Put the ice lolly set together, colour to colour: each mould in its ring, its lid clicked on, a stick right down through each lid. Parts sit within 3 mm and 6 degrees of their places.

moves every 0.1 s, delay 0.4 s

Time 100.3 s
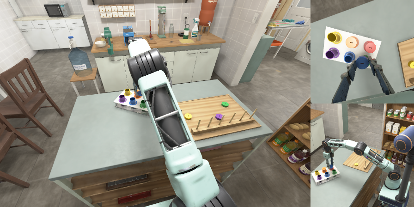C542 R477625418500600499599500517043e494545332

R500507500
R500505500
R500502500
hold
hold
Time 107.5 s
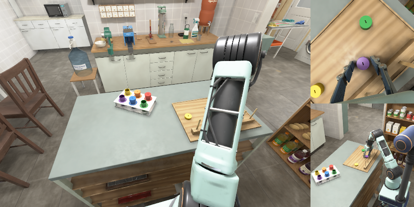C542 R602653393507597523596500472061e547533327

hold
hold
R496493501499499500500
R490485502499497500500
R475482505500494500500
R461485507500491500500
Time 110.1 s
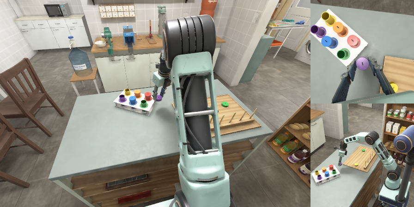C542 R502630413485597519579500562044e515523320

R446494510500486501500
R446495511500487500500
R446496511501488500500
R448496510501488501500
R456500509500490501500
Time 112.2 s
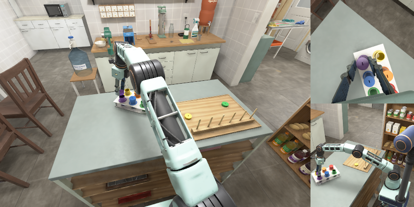C542 R443628424477597509538500592044e493553337

R500506500
R500506500
R500507500
R500507500
R500506500
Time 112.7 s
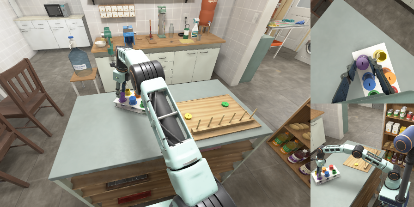C542 R443634424477597509538500592044e493554337

hold
R500505500
hold
hold
R500503500
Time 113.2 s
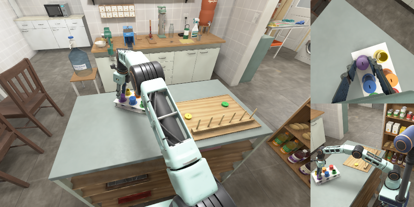C542 R443636425477597510538500592044e493554338

R500501500499500499518
R500500500
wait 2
R500498500
R501490500500501500500
R505482500500503500500
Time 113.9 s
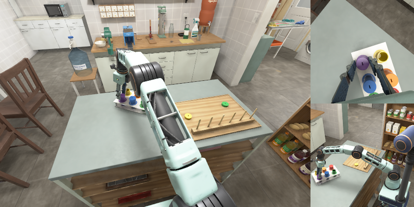C542 R443636424478597509538500592052e493555338

R520483500501506500500e506479492
R536490499500508500500e513473489
R548494499500511500500
R554497500500513500500
R555499499500514500500
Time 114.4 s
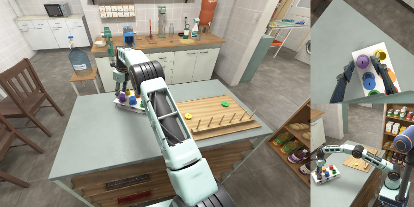C542 R443633424478597509539500592062e493553337

R557500499499515500500
R556501499499515500500
R557502500500516499500
R556502499500516499500
R555502499500516500500
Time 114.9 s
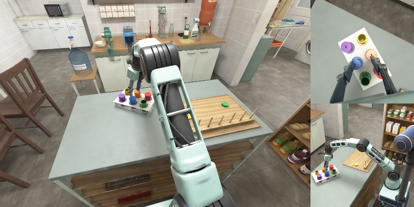C542 R469629424480597515559500581062e503538331

R555503500500516500500
R556503500500517499500
R555503499499517499500
R555503499499517500500e510499501
R556504499500517500500e511500502
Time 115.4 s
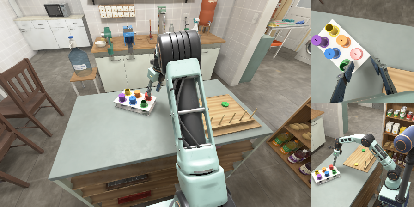C542 R500630424485597520580500560062e514531328

R555504499500517499500
R555504499500517499500
R555504500500517500500
R556505500500517500500
R556505499500517499500
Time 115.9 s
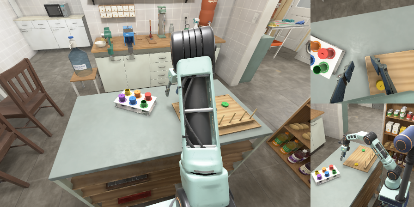C542 R531632423492597523595501531062e521530327

R556505499500517499500
R556505499500517499500
R556506499500516500500
R554506500501515500500
R555507500501515499500
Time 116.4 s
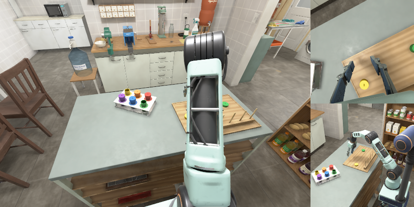C542 R561634423500597524600500499062e530533331

R556507499500515499500
R555508499500514500500
R553509500501513499500
R546511500501511499500
R535512500500508499500
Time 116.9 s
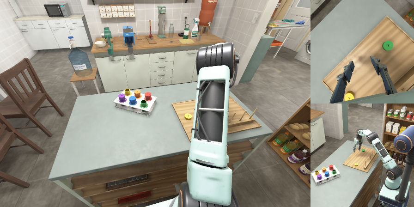C542 R589637423506597523596501472062e542542336

R520510500500505499500
R506507500
R500503500
R499502500
hold
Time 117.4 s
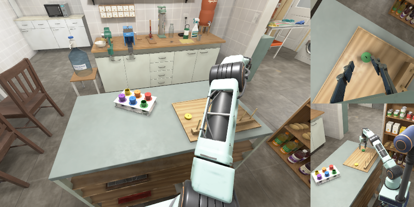C542 R617642422512597520586500450062e557557340

hold
hold
R504508502500505500500
R508516503500509500500
R506520502500506500500
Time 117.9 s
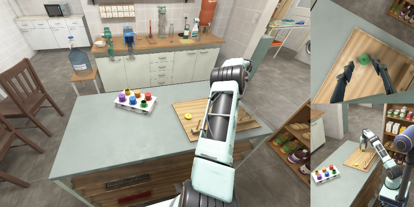C542 R620645422513597520585500447062e557558341

R502517500
R500510500
hold
hold
R500499500500500500466
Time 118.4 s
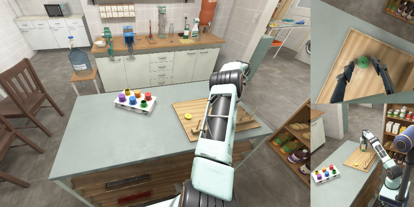C542 R622650423514597519581500441062e558563342

R500500500
hold
hold
hold
hold
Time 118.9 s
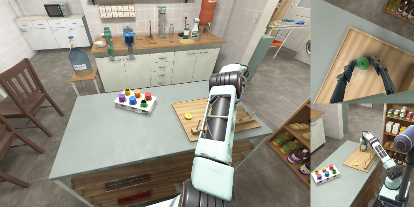C542 R622653423515597519580500440062e559565343

hold
hold
R495492499500499500500
R488484499500496500500e488484498
R473481498500493500500e479474497
R459484496500490500500e472466494
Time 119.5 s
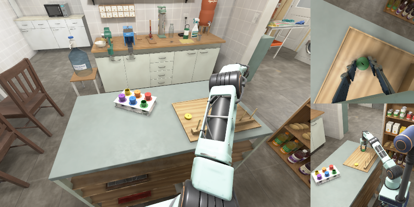C542 R622654423515597519580500440044e559565343

R449486496500488500500e469465491
R445487495499486501500e470468489
R445488495499485501500
R445489495499485500500
R445489495499484500500
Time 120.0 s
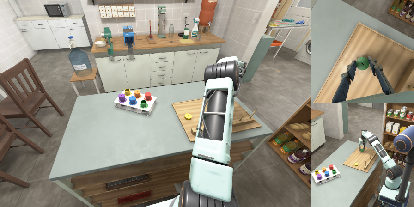C542 R611647422513597521586500449044e550553341

R446490495499484501500
R446490495499484501500
R446490496499484501500
R445490496499483500500
R446491495500483500500
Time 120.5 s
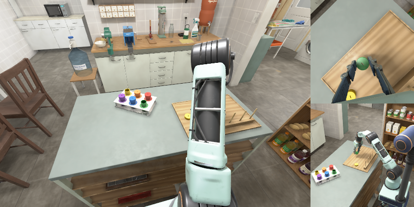C542 R581640419507597524597499475044e535537333

R445491495500483501500
R446491495499484501500
R445491495499484501500
R445491496500484500500
R446491495500484500500e483495492
